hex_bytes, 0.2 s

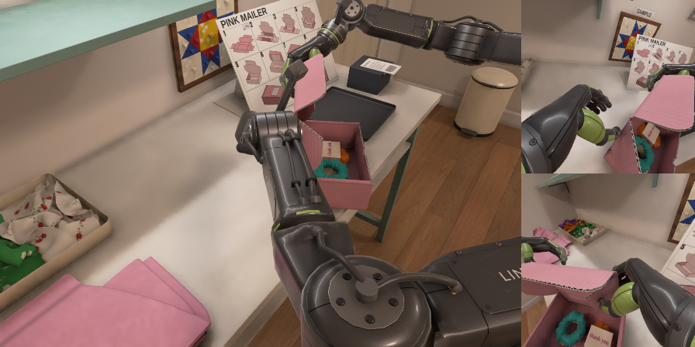R 99 417 809, -4 69 -72, -99 6 12, 29, tips 17 25 124, 21 68 126, 4 69 125, -12 68 122, -28 69 109. L 34 417 621, 47 66 59, 81 -6 -58, 42, tips 17 -19 124, 21 -77 125, 4 -77 125, -12 -77 121, -27 -79 110. Base. Camera 596, 0 64 77, 100 0 0

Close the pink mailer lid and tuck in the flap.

800800800800800800DF480281B7F48007EE7F48007F57F480081A80280B7F48018008008008008008008C17F2808803800800800800800800800800800800800800800800800
